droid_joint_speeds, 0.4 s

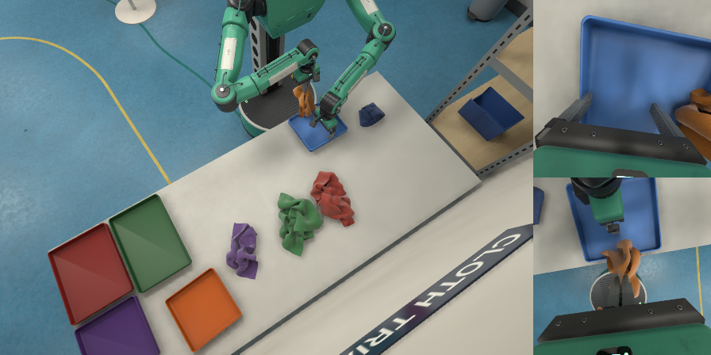R joints 76 41 -78 132 76 -99 88, 431 -135 921, 14 0 -99, 0 -100 0, 2. L joints 80 -3 -97 69 81 -80 -17, 596 -134 799, 3 0 -100, -100 0 -3, 107. Torso joints 584. Base. Camera 1061 -718 2015, -31 17 -94, 53 85 -1

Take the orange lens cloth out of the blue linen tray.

[-0.02, 0.03, -0.03, 0.04, -0.18, 0.04, -0.01, 0.99, 0.00, 0.00, 0.00, 0.00, 0.00, 0.00, 0.00, 0.02, 0.000, 0.000, 0.000, 0.000]
